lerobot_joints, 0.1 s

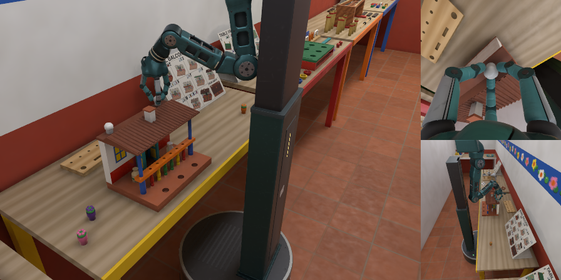R joints -26 -18 136 -9 -79 -168, 308 93 239, 1 0 -100, -97 -22 -1, 25, tips 0 -21 153, 18 11 154, -18 11 153. Torso joints 836. Base. Camera -396 1035 774, 39 -76 -53, -89 -46 0
{"j1.pos": -26.2, "j2.pos": -17.9, "j3.pos": 136.5, "j4.pos": -8.9, "j5.pos": -79.0, "j6.pos": -168.2, "grip.pos": 17, "thumb_x.pos": 0.0, "thumb_y.pos": -20.8, "thumb_z.pos": 153.0, "index_x.pos": 18.3, "index_y.pos": 10.6, "index_z.pos": 153.6, "middle_x.pos": -18.2, "middle_y.pos": 10.5, "middle_z.pos": 153.2, "t1.pos": 835.7, "forward.pos": 0.0, "left.pos": 0.0, "turn_left.pos": 0.0}

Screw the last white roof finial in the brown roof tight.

{"j1.pos": -27.1, "j2.pos": -17.8, "j3.pos": 136.4, "j4.pos": -10.9, "j5.pos": -79.5, "j6.pos": -165.4, "grip.pos": 7, "thumb_x.pos": 0.0, "thumb_y.pos": -17.3, "thumb_z.pos": 151.0, "index_x.pos": 12.3, "index_y.pos": 7.0, "index_z.pos": 150.6, "middle_x.pos": -13.2, "middle_y.pos": 7.5, "middle_z.pos": 150.3, "t1.pos": 835.7, "forward.pos": -0.1, "left.pos": 0.0, "turn_left.pos": 0.0}
